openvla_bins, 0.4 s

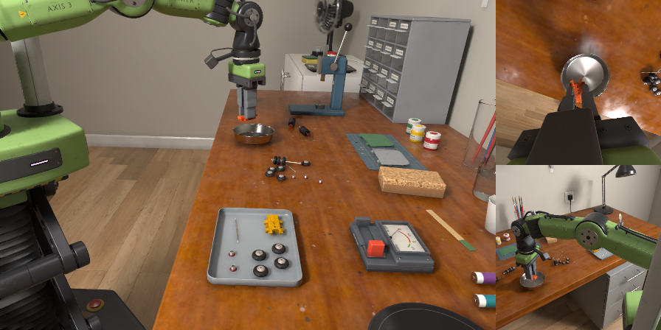R -2 -134 904, 2 90 43, 55 35 -76, 16. Camera 319, 2 -91 -41

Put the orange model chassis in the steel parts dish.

128 129 129 128 127 128 0
